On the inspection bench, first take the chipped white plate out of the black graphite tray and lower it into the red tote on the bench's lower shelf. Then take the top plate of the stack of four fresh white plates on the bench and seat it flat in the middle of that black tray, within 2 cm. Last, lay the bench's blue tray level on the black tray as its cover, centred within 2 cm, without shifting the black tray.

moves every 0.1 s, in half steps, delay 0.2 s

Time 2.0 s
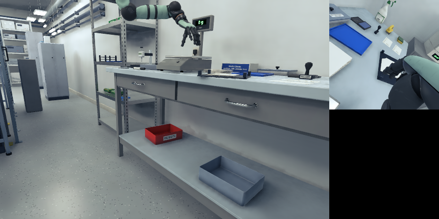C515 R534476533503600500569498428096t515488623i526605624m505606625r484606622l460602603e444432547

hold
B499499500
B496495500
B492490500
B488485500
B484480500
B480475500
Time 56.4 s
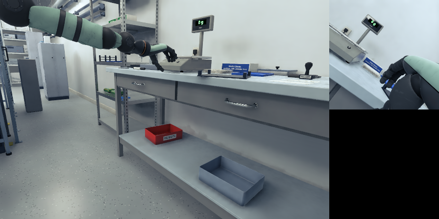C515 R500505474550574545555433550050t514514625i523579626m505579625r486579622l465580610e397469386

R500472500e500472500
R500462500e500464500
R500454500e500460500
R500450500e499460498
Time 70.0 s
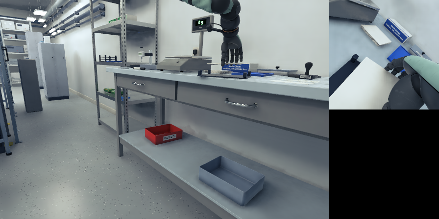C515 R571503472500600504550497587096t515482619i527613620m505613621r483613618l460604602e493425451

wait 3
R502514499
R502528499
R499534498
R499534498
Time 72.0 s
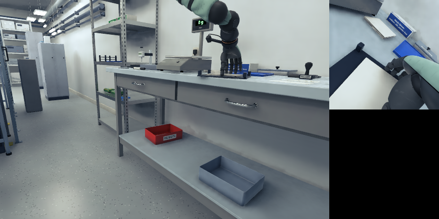C515 R571514471500600503550497587096t515480618i527614619m505615620r483615617l460605601e497425450

Rt500490495
Rt500494497
Rl499504496
Rl499503497
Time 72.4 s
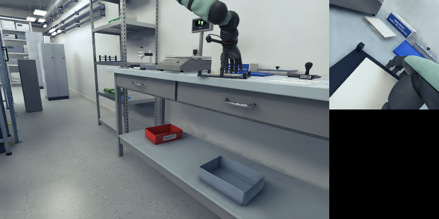C515 R571514471500600504550497587096t515469614i528621614m505622616r482622612l458613595e497425450

Rt500501501
hold
R500492500
R500482500
R500468500
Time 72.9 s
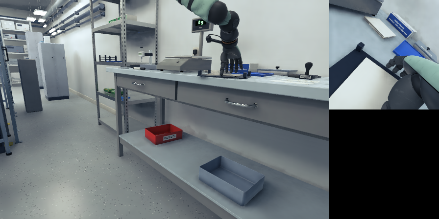C515 R571513471500600504550497587096t515471615i528622614m505622615r482622612l457615594e496425450

R500452500
R500446500
R500450500m500501500
R500464500
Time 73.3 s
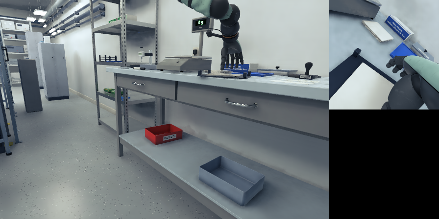C515 R571504471500600503550497587096t515471615i528622614m505622615r482622612l457615594e494425451

R500484500
hold
hold
hold
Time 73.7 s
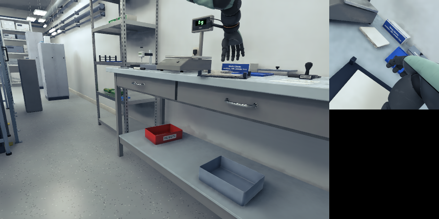C515 R571499471500600503550497587096t515471615i528622614m505623615r482622612l457615594e493425451

Rt500502501i500498502m500492502r500499500
Rt500507503i499493506m500466502r502481504l501496503
Rt500512506i498487509m500433483r506437495l508465513
Rt500515507i498485509m500433463r506424470l514432496
Rm500457459r504443453l514432466
